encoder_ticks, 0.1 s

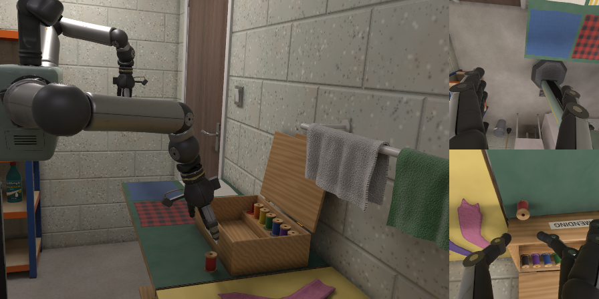R joints 111 79 -115 115 -67 -10 34, 514 -427 118, 35 0 -94, 0 100 0, 44, tips 0 -32 145, 23 102 129, 0 30 146, -23 100 131. L joints 6 136 5 120 -72 44 -142, 374 421 342, 0 0 -100, 0 -100 0, 126, tips 0 76 145, 23 -74 147, 0 -74 147, -23 -74 147. Torso joints 723. Base. Camera 205 -1332 527, 34 92 -20, 94 -33 6
3313,2945,734,3351,1285,1936,2435,44,0,-32,145,23,102,129,0,30,146,-23,100,131,2112,3593,2109,3417,1228,2552,428,126,0,76,145,23,-74,147,0,-74,147,-23,-74,147,723,0,0,2048

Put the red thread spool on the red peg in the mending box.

3260,2940,718,3337,1346,1907,2415,44,0,-32,145,23,102,130,0,30,146,-23,103,129,2111,3593,2109,3416,1228,2552,428,126,0,76,145,23,-74,147,0,-74,147,-23,-74,147,723,0,0,2048
